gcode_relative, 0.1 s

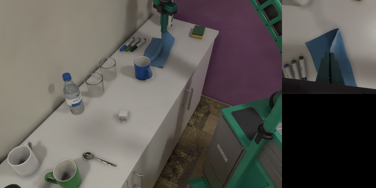R 912 266 97, -1 0 -100, -89 -46 1, 3. Camera -187 681 850, 66 -16 -74, -26 -96 -2

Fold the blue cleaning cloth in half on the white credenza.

G91 G1 X0.9 Y1.7 Z0.3 A0.3 B-0.3 C-0.5 S4.9
